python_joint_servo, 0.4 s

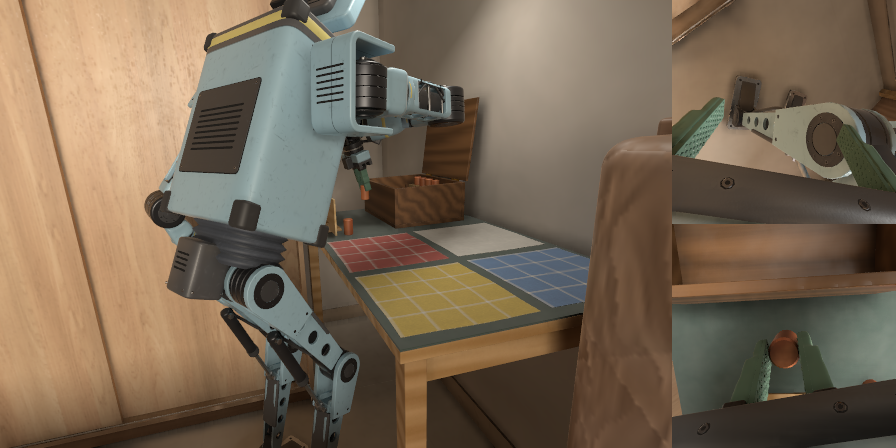R joints 110 10 -96 115 -109 96 -49, 388 0 901, 25 -12 -96, -43 -90 0, 26. L joints -17 13 -3 83 -120 34 -28, 93 234 463, 24 -43 -87, 9 -88 46, 110. Torso joints 424. Base. Camera -558 -711 1073, 72 65 -24, 66 -75 -6
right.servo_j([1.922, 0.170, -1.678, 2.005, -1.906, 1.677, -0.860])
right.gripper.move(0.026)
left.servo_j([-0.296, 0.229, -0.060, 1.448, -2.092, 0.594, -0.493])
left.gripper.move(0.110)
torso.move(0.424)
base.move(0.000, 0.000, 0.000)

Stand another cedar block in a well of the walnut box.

right.servo_j([2.064, 0.173, -1.599, 1.985, -1.736, 1.705, -0.899])
right.gripper.move(0.017)
left.servo_j([-0.294, 0.229, -0.062, 1.437, -2.088, 0.592, -0.499])
torso.move(0.426)
